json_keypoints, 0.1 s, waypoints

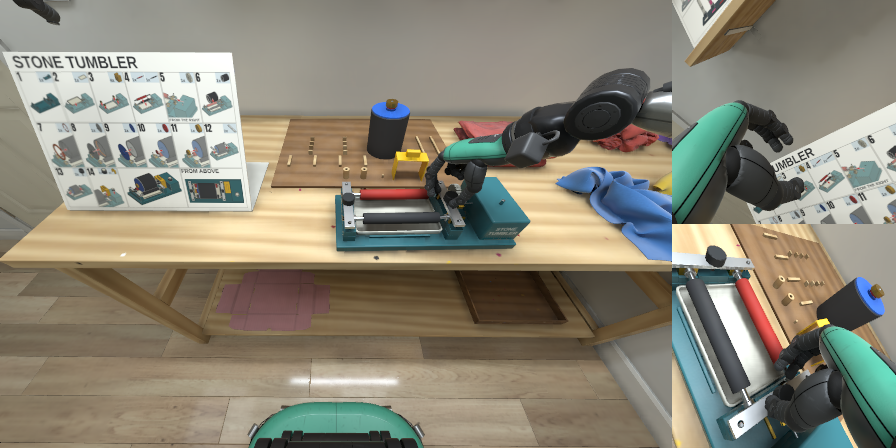R 523 -209 80, -1 -1 -100, 80 60 -1, 29, tips 17 26 124, 23 71 125, 6 69 124, -10 40 65, -21 39 59. L 573 338 352, 48 9 -87, -86 -15 -49, 38, tips 15 -20 125, 24 -73 125, 6 -73 125, -10 -40 66, -21 -39 59. Base. Head 0 34. Camera 200 2 374, 65 0 -76, 0 -100 0
{"right": {"points": [523.7, -207.9, 200.1, 503.6, -223.7, 80.4, 542.5, -194.5, 79.9], "thumb": [16.5, 26.4, 123.9], "index": [23.4, 70.8, 125.3], "middle": [5.9, 69.3, 124.2], "ring": [-9.9, 40.3, 64.6], "little": [-21.3, 39.2, 58.7]}, "left": {"points": [515.6, 326.7, 456.3, 548.6, 333.3, 337.5, 598.3, 342.1, 366.0], "thumb": [14.8, -20.3, 124.7], "index": [23.7, -73.4, 125.1], "middle": [6.2, -73.3, 125.3], "ring": [-9.5, -40.2, 66.4], "little": [-21.0, -38.8, 59.2]}, "base": [0.0, 0.0, 0.000], "head": [0.001, 0.600]}

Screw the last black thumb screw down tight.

{"right": {"points": [525.1, -210.8, 200.0, 514.5, -223.6, 80.0, 535.1, -197.6, 80.0], "thumb": [16.2, 39.0, 120.8], "index": [22.8, 66.6, 124.3], "middle": [5.8, 66.2, 123.6], "ring": [-9.9, 40.3, 63.2], "little": [-20.7, 39.2, 57.2]}, "left": {"points": [516.5, 324.7, 456.9, 549.2, 331.0, 337.9, 599.5, 339.8, 366.7], "thumb": [14.7, -20.4, 124.7], "middle": [6.2, -73.6, 125.3], "ring": [-9.6, -40.3, 66.4], "little": [-20.8, -38.8, 59.2]}, "base": [-0.1, -0.6, 0.000]}
